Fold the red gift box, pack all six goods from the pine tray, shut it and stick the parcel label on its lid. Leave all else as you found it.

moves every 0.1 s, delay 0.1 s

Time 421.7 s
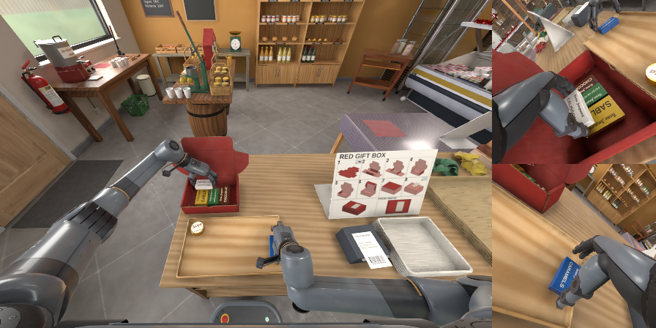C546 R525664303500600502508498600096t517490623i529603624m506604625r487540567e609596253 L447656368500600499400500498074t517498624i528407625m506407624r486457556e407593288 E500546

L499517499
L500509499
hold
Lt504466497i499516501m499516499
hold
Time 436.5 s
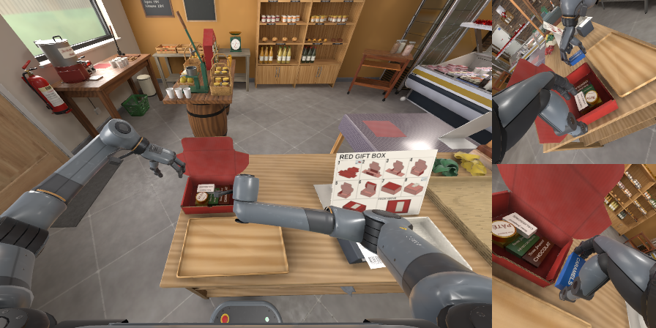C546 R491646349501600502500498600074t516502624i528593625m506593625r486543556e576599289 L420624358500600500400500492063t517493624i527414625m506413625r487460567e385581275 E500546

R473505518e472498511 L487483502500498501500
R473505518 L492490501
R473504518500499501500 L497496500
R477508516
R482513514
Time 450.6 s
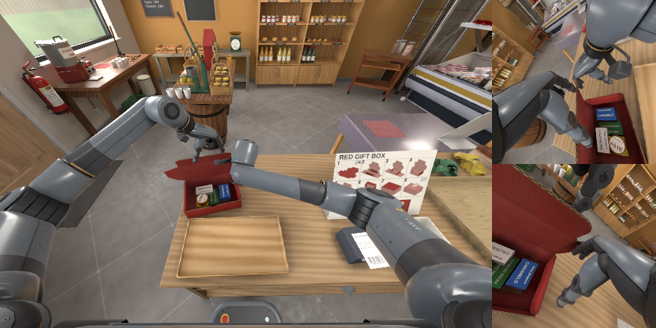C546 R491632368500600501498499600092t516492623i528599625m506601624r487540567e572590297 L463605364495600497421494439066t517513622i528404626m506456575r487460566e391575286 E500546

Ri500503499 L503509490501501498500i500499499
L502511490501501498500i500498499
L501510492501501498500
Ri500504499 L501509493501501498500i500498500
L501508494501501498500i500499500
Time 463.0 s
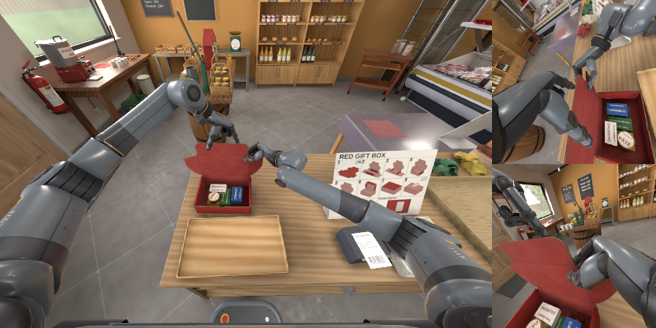C546 R496624379418558506497487599000t517539622i524552623m506551624r487550621e592596281 L475601373491599494416489446071t517513622i529394624m506456575r487460566e405571299 E500546

L500504486501500498500
L499505484502500497500
L499506484502501496500
L499508484502501496500i500502501
Rt507535482i499486493m500488493 L500509484502501496500
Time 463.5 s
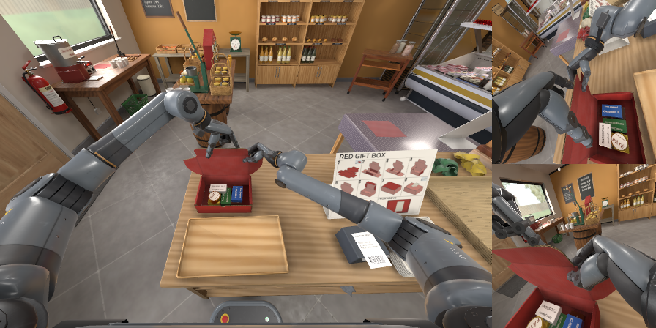C546 R496624378418558505497487599000t516537623i524550623m506551624r487551621e592596281 L475603367495600498416495446072t517513622i529393623m506456575r487460566e399574294 E500546

L500509486501501497500
L500510488501501497500i500505502
L499509490501502498500
Ri499488494r501492496 L499508492500502499500i500506502
L500505495500501499500i499507503
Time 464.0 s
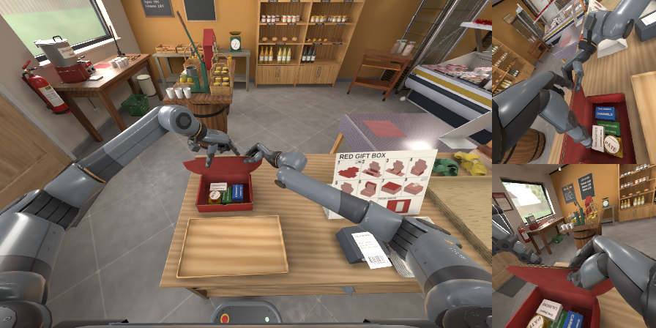C546 R496624378419558505497486599000t516536623i524549622m506551624r487552622e592596281 L474608361501600502416502445073t517513622i529391622m506456575r487460566e394579287 E500546

Li499508503
hold
Li499508503
hold
L499505497
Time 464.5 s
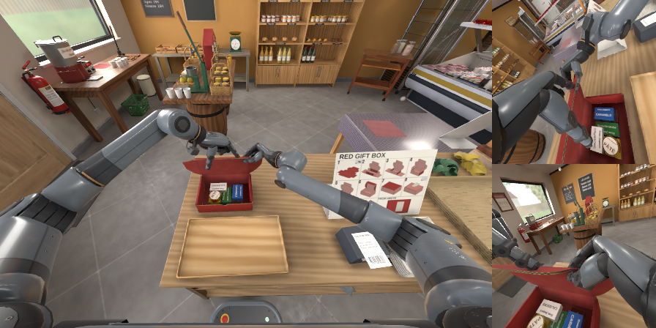C546 R496624378419558505497486599000t516537623i524549622m506551624r487552621e592596281 L474609360503600502416504445072t517513622i529393623m506456575r487460566e393579286 E500546

L499508496500501499500
L499510494501501499500i499508503
L498513493501501499500
L498514495501501498500
Rt508536481i499489494 L498515496501501498500
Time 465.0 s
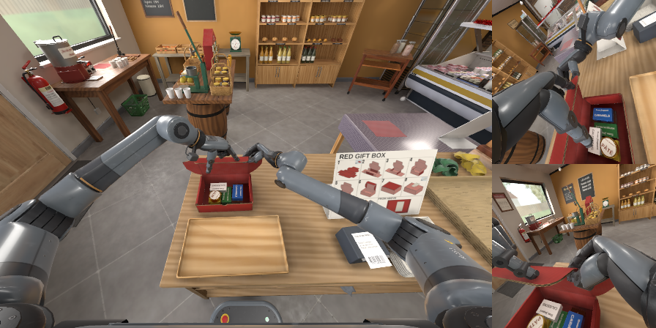C546 R496624378418558505497486599000t516537623i524549622m506551624r487552621e592596281 L475612358506600504416507446071t517513622i529395624m506456575r487460566e391582283 E500546

L499515497501501499500
L499514498501500499500
L499512498i500504501
L498509499500501500500i500503501
L498507499
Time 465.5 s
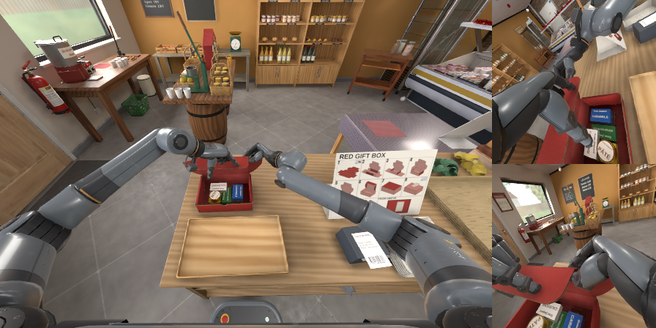C546 R496624379419558505497486599000t516537623i524550622m506551624r487552621e592596281 L475618357510599507417512446069t517513622i529397625m506456575r487460566e390585279 E500546

Li500502501
Li500502501
hold
L499501500
Rt509536481i499490495r501491495 L498492503i500503501
R501497502498500500500 L495482506500500501500
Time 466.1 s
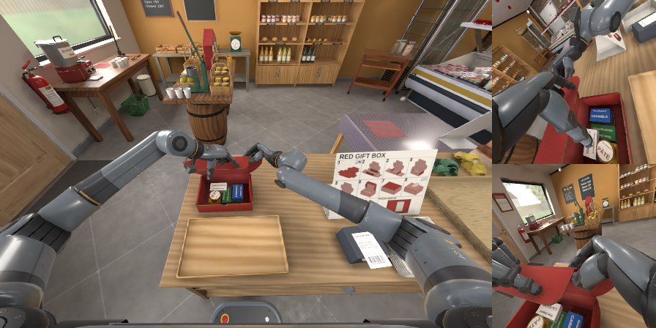C546 R496624379418558506497486599000t516537623i524550622m506551624r487552621e592596281 L474619357511599507416513447071t517513622i529395624m506456575r487460566e390586278 E500546

R500497502497500500500 L485477507501498499500
R500498502497501500500 L474477505503496496500
R499498501498501500500t508534482i499487494r500494497 L464482501505494494500
R498498501498500500500 L458486500506493493500
R499499501497500500500 L457494503506494492500i500501500
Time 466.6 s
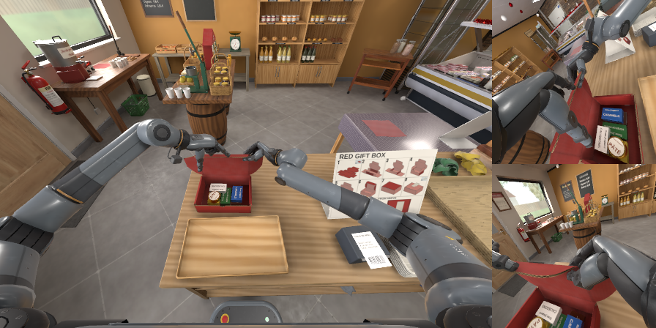C546 R496624380418557504497489599000t517538623i524552623m506551624r487551620e592594282 L464608359516598512421520443070t517513622i529397624m506456575r487460566e384582273 E500546

R500500503 L458502507507495492500i500498499e493513470
R501500503497500499500 L458509511508495492500e499520473
R500500503t507534482i499485493m500487492 L459513512508495491500i501497499
R500499503498500500500 L459514512507495491500
R500499502498500500500 L460516513507495492500
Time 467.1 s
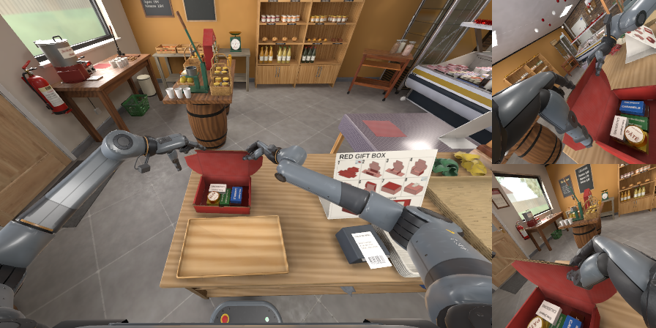C546 R496624381418558501497494600000t518539623i524553624m506551624r487549619e592590286 L439609365531591529433542439072t517513622i529393623m506456575r487460566e382592256 E500546

R500500503498500500500 L461519514508495493500
R500499503498500500500 L464522515508495493500i500502501
R500498503498500499500 L472527517509494492500
R500498502498501499500t506534482i499484492r500498499 L481534518510494492500
R501499502498501500500 L485537519510494492500
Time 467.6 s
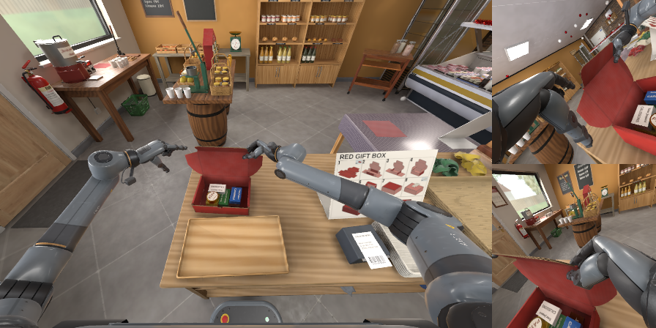C546 R496624382418558499497497600000t518539623i524553624m506551624r487548619e592588287 L422619372540580544445560441071t517513622i529394624m506456575r487460566e390603253 E500546

R501499502497500500500 L488537519509494493500
R501499503 L497537513506495495500
R501498502498500500500 L505535507504497497500
R500498500498500500500 L508528504503499499500
R500498500 L508519503
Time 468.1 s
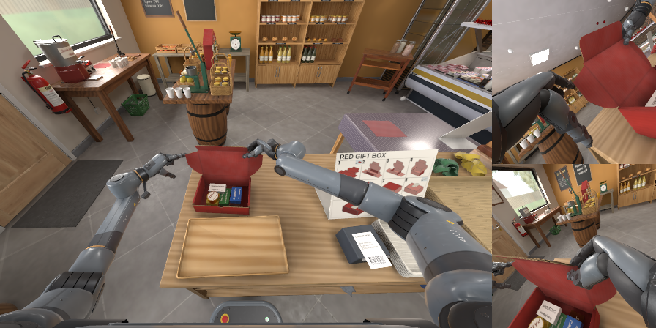C546 R496624384418558497497501600000t518539623i524552624m506551624r487549620e592586288 L418640381545568558458573446071t517513622i529395624m506456575r487460566e406613259 E500546

L505510501
hold
hold
L502502493500501501500
L503503486500503501500e500504490
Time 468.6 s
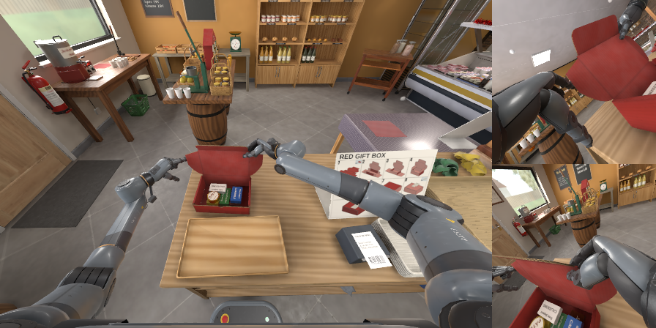C546 R496624384418558497497502600000t518539623i524552624m506551624r487549620e591586289 L419645382545567559459574447071t517513622i529394624m506456575r487460566e409614262 E500546

Rt505534482 L505502480499504500500e500505485
L509500478500504500500
L514500477500504501500
L518500478500505501500
L518498481500507501500
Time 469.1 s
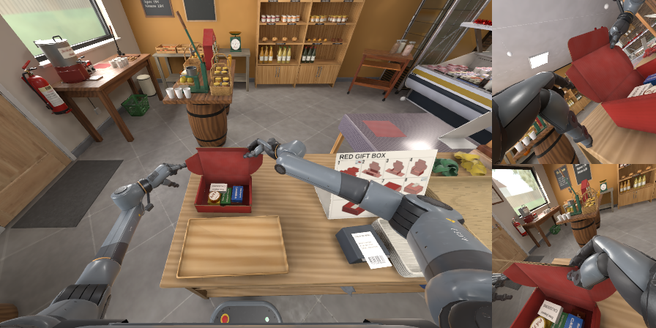C546 R497624384419558497497501600000t517538623i524552623m506551624r487551620e592586289 L422645372548567557457575449071t517513622i529395624m506456575r487460566e408617253 E500546

L517494486500508501500
L514493491499508501500
L511493495500506500500
L506494498500504500500i500497499
hold
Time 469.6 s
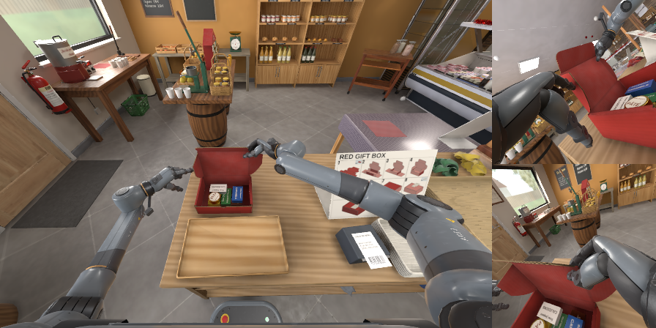C546 R496624384419558497497502600000t517539623i524552623m506551624r487551620e591586289 L430643365554567551451574455070t517513622i529397625m506456575r487460566e407617248 E500546

Li501496499
hold
Rt504526488i499489495m500489494r500497499 Li501496498
Rt501509497i500496498m500496498r500499500
Rt500499500i500501500m500501500r500501500 Li501495498
Rt500499500i500501500m500501500r500501500 Li501493498
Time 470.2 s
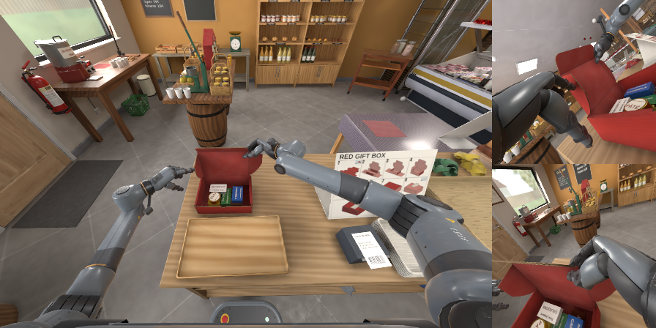C546 R496624384418558497497502600000t516537623i524552623m506552624r487551621e591586289 L430642365555567550450574455069t517513622i529398625m506456575r487460566e406617249 E500546

Rt500499500i500502500m500502500r500502500
Rt501499500i500503500m500502500r500502500 Li501494498
Rt501496500i501506501m500507500r499507500 Li501495498
Rt501489500i501512501m500513500r499508499
Rt500485500i502517501m500517500r499513500 Li500498499
